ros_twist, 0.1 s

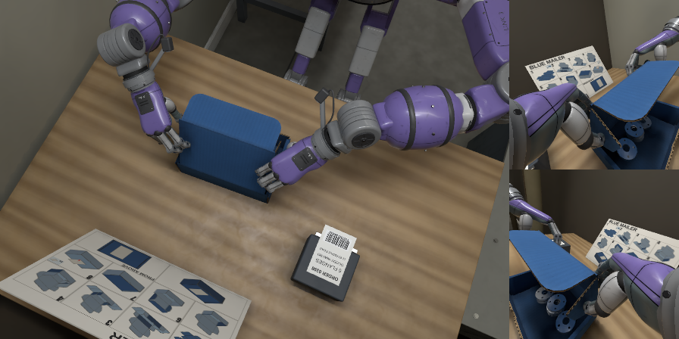R 602 -229 960, -4 39 -92, 88 46 16, 37, tips 16 22 124, 24 74 125, 6 73 125, -10 40 67. L 596 -20 959, -2 -39 -92, -90 41 -16, 39, tips 15 -20 124, 21 -73 125, 5 -73 125, -12 -74 121. Base. Camera 850 54 1792, -27 -12 -96, -38 92 -1

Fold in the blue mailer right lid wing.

right_twist: {linear: {x: -0.017, y: 0.004, z: -0.009}, angular: {x: 0.04, y: -0.26, z: 0.00}}
right_gripper: {position: 0.036}
right_thumb: {thumb_x: -0.014, thumb_y: -0.008, thumb_z: 0.010}
right_index: {index_x: 0.000, index_y: 0.000, index_z: 0.000}
right_middle: {middle_x: 0.000, middle_y: 0.000, middle_z: 0.000}
right_ring: {ring_x: 0.000, ring_y: 0.000, ring_z: 0.000}
left_twist: {linear: {x: -0.016, y: 0.000, z: -0.010}, angular: {x: 0.07, y: -0.27, z: -0.01}}
left_gripper: {position: 0.038}
left_thumb: {thumb_x: 0.000, thumb_y: 0.000, thumb_z: 0.000}
left_index: {index_x: 0.000, index_y: 0.000, index_z: 0.000}
left_middle: {middle_x: 0.000, middle_y: 0.000, middle_z: 0.000}
left_ring: {ring_x: 0.000, ring_y: 0.000, ring_z: 0.000}
cmd_vel: {linear: {x: 0.000, y: 0.000}, angular: {z: 0.00}}
